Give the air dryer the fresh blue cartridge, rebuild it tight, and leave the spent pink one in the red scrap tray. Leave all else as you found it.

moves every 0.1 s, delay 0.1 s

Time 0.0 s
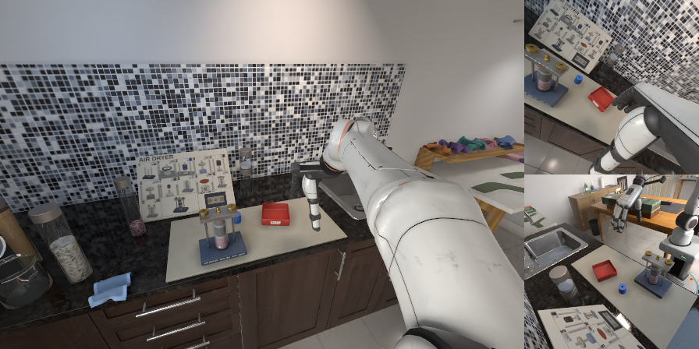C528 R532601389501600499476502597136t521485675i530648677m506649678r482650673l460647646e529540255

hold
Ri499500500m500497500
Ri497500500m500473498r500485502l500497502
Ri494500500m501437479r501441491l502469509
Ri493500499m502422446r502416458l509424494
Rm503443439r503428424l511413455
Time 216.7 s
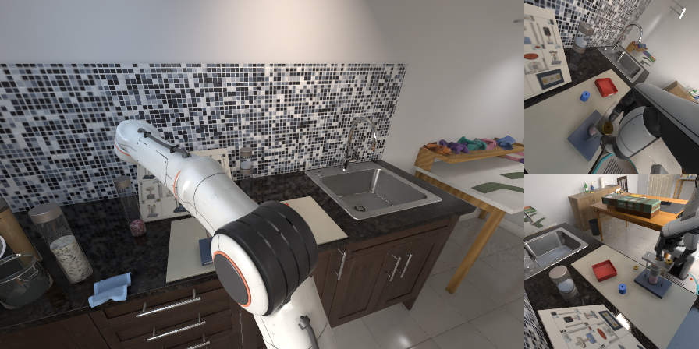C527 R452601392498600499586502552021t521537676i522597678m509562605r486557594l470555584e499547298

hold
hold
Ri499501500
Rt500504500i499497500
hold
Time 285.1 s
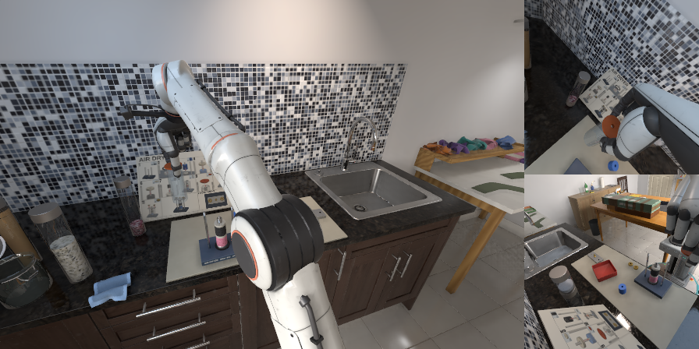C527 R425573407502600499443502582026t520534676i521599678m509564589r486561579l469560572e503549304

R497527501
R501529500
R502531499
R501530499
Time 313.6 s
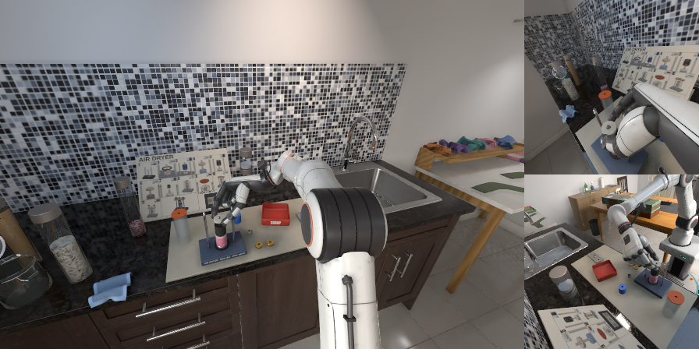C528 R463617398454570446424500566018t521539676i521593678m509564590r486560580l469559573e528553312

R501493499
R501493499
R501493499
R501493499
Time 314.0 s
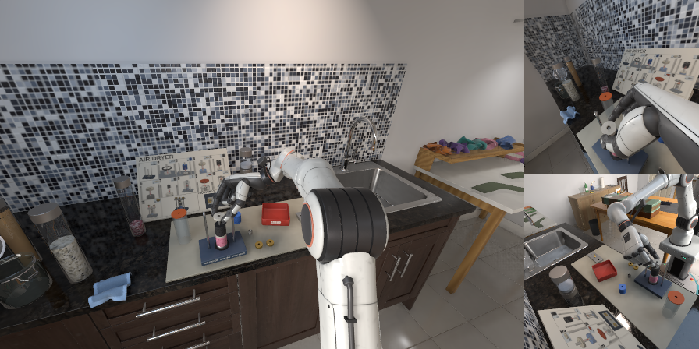C528 R464614398454570446424500565018t521539677i521593678m509564590r486560580l469559573e528553312

R501493499
R500494500
R500494499
R500495499
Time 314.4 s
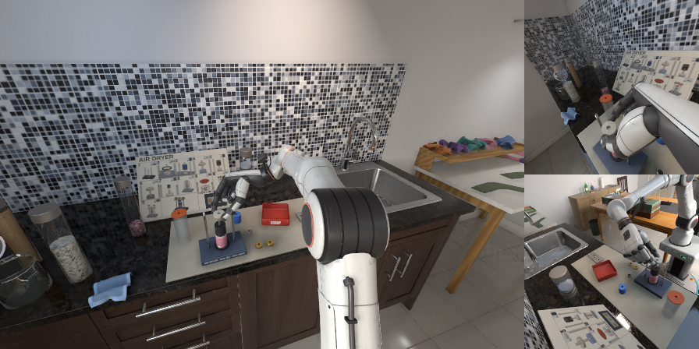C528 R463612399454570446424500566018t521539677i521593678m509564589r486560580l469559573e528552312

hold
hold
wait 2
R501496499
R501492499
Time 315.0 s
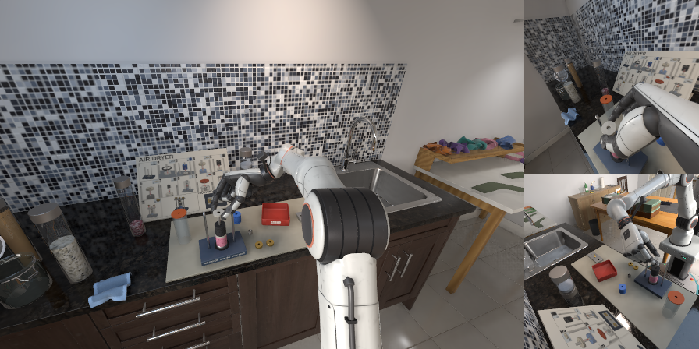C528 R463611399454570446424500565018t521539677i521593678m509564589r486560580l469559573e528552311

R501485499
R502479499
R506474499500501500500
R512474500500502500500
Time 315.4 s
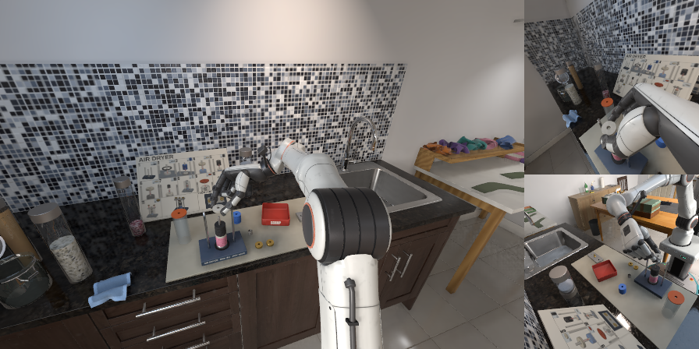C528 R464604399453570446425500566018t521539677i521593678m509564590r486560580l469559573e528551310

R523482500499505500500
R533494501499508500500
R537499501500509500500
R537499501500509500500
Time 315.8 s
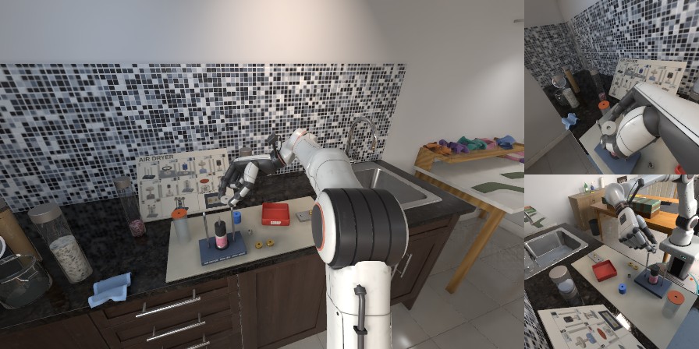C528 R473598399449570450430501571018t521539677i521593678m509564589r486560580l469559573e531549306

R536500500500508500500
R535503500500508500500
R532510500500507499500
R528518499500506499500
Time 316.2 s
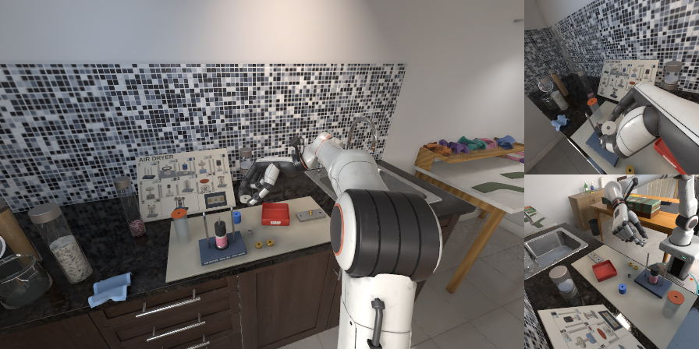C528 R489599401442570457441500580018t521539677i521593678m509564589r486560580l469559573e535547300

R518527499500504500500
R510532499500502500500
R504535499500501499500
R502535499
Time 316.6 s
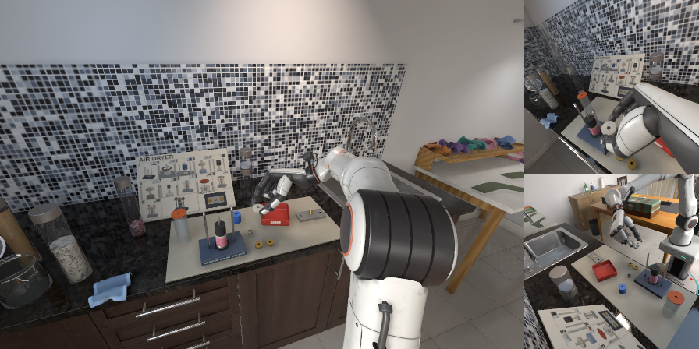C528 R497612401440570461446500584018t521539677i521593678m509564589r486560580l469559573e538547300

R500536499t499510498m500500499r500501499
R500535499
R500534499
R500534499
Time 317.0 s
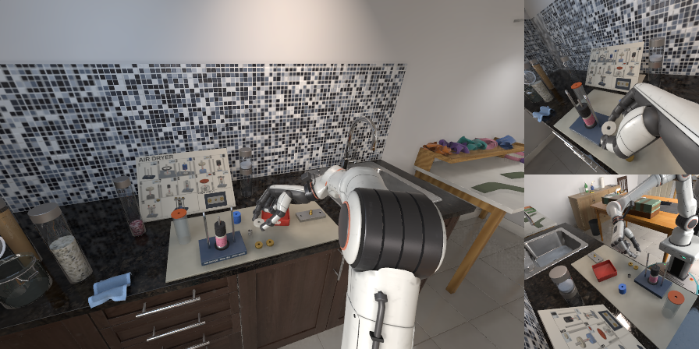C528 R497626401440570461446501584018t520539677i521593678m509564589r486561580l469559572e538549304

R500532499
R500528499
R500523499
R500517499
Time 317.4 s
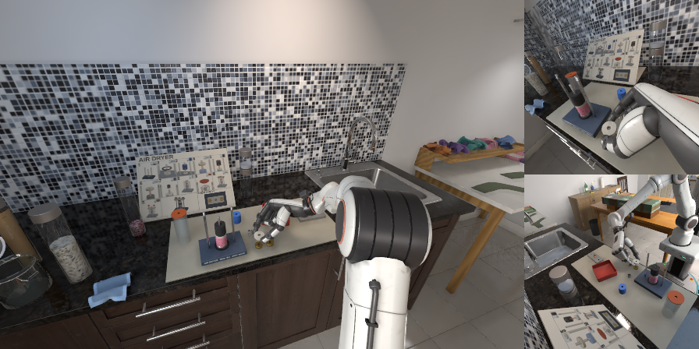C528 R497642401440570461446501584018t520539677i521593678m509564589r486561580l469559572e540552310

R500511499
R500506499
hold
Rt501507498i501493498
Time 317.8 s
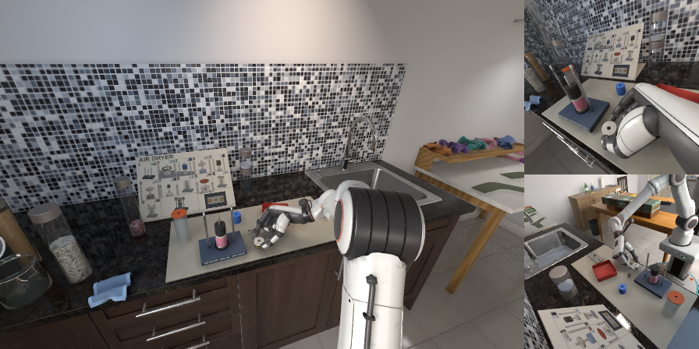C528 R497646401440570461447501584018t520539677i521593678m509564589r486561580l469559572e540553311

Rt501504499i501495499m500500502r500500501l500500501
Rm500499504r500499502l501499502
Rt501505499m500499505r500499503l501499503
Rr500499503
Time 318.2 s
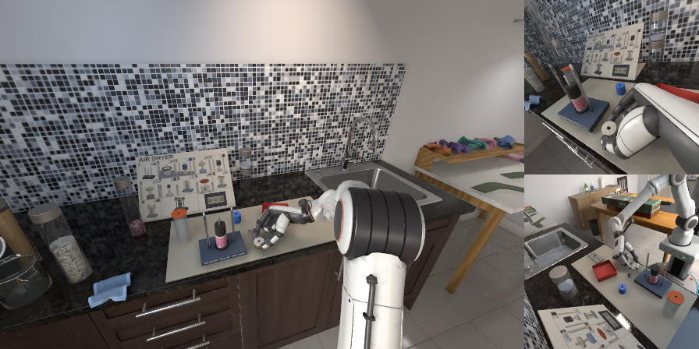C528 R497647401440570462447501585019t520538676i522593678m510563591r486560581l469559574e540553311

R500499498
R499499498
hold
hold
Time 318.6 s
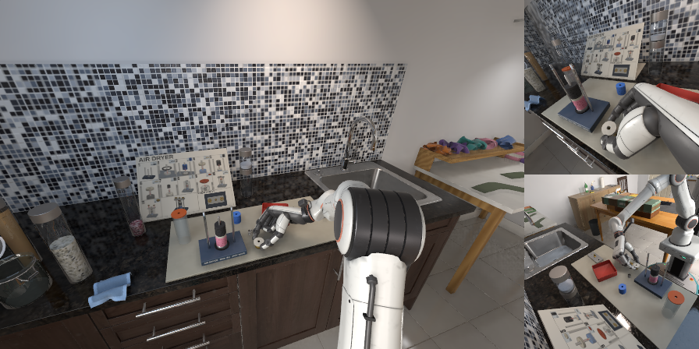C528 R497647401440570462447501585019t521538676i522593678m510563593r486559584l470558576e540553311

hold
R501500499t501505499m500500502r500500501l500499501
R501501500
R501502500
R501502499
R501502499
